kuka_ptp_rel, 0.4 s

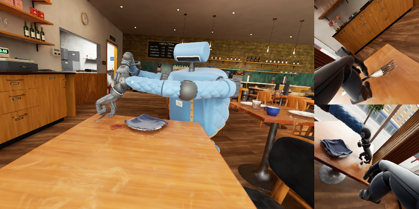R joints 124 79 -77 123 101 -75 13, 501 -301 183, 1 0 -100, 82 58 1, 30, tips 17 23 123, 26 70 125, 6 70 124, -15 70 121. L joints 105 -4 -84 57 72 -58 20, 693 -131 33, 0 0 -100, -73 69 0, 6, tips 17 -30 107, 25 -61 109, 6 -44 63, -13 -42 56. Torso joints 138. Camera 991 597 279, -66 -72 -21, -75 66 7

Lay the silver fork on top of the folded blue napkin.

R: PTP_REL {A1 -0.14, A2 0.01, A3 -0.09, A4 0.00, A5 -0.10, A6 0.13, A7 -0.04}
R: GRIP(30.2)
L: PTP_REL {A1 5.01, A2 12.56, A3 0.09, A4 23.37, A5 -1.45, A6 -7.07, A7 15.56}
L: GRIP(0.0)
